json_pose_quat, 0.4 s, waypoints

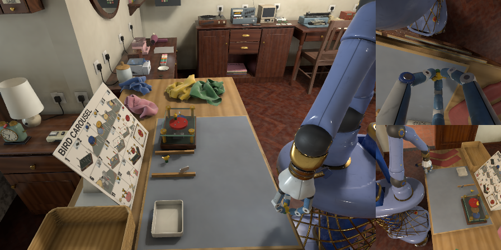R 279 215 66, 0 0 -100, 26 97 0, 13, tips 0 -15 146, 12 7 146, -13 7 146. Base. Camera 557 602 648, 0 -81 -58, -100 2 -3
{"arm": {"position": [0.279, 0.215, 0.066], "rotation": [0.001, -0.130, -0.991, 0.000], "gripper": 0.013, "thumb": [0.000, -0.015, 0.146], "index": [0.012, 0.007, 0.146], "middle": [-0.013, 0.007, 0.146]}, "base": [0.000, 0.000, 0.000]}

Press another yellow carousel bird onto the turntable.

{"arm": {"position": [0.284, 0.210, 0.081], "rotation": [0.001, -0.186, -0.983, 0.001], "gripper": 0.000, "thumb": [0.000, -0.009, 0.143], "index": [0.003, 0.002, 0.142], "middle": [-0.003, 0.002, 0.141]}}
